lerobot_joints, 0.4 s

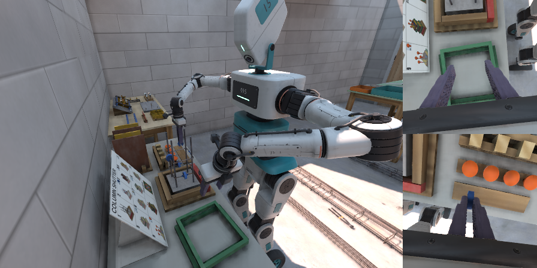R joints 86 70 -103 115 82 -75 41, 388 -328 876, 0 0 -100, 9 -100 0, 11. L joints 104 70 -113 111 111 -62 -50, 423 242 960, 5 -42 -91, -99 -11 0, 60. Torso joints 400. Base. Camera 632 719 1439, -32 -84 -44, -93 37 -3
{"right_j1.pos": 86.0, "right_j2.pos": 70.0, "right_j3.pos": -102.7, "right_j4.pos": 115.3, "right_j5.pos": 81.5, "right_j6.pos": -75.5, "right_j7.pos": 41.1, "right_grip.pos": 8, "left_j1.pos": 104.4, "left_j2.pos": 69.8, "left_j3.pos": -112.9, "left_j4.pos": 111.0, "left_j5.pos": 110.5, "left_j6.pos": -62.1, "left_j7.pos": -49.7, "left_grip.pos": 47, "t1.pos": 400.3, "forward.pos": 0.0, "left.pos": 0.0, "turn_left.pos": 0.0}

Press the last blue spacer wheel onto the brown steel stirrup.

{"right_j1.pos": 94.7, "right_j2.pos": 55.3, "right_j3.pos": -97.9, "right_j4.pos": 110.8, "right_j5.pos": 91.4, "right_j6.pos": -85.4, "right_j7.pos": 51.9, "right_grip.pos": 0, "left_j1.pos": 104.5, "left_j2.pos": 69.8, "left_j3.pos": -112.9, "left_j4.pos": 111.0, "left_j5.pos": 110.6, "left_j6.pos": -62.2, "left_j7.pos": -49.8, "left_grip.pos": 47, "t1.pos": 400.0, "forward.pos": 0.0, "left.pos": 0.0, "turn_left.pos": 0.0}
